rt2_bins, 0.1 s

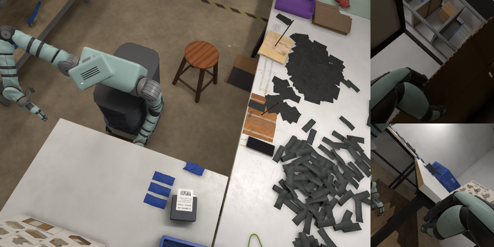R 467 -290 723, 15 41 -90, 33 84 43, 4, tips 13 31 105, 18 47 106, 4 48 106. L 491 110 289, 47 -21 -86, -78 35 -51, 23, tips 13 -21 104, 18 -58 105, 3 -56 105. Base. Camera 805 535 1992, -42 -5 -91, -31 95 10

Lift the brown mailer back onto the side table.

0 128 128 128 128 128 128 243 128 128 128 128 128 128 128 128 128 128 128 128 128 128 128 205 128 127 128 128 129 128 128 129 128 128 128 128
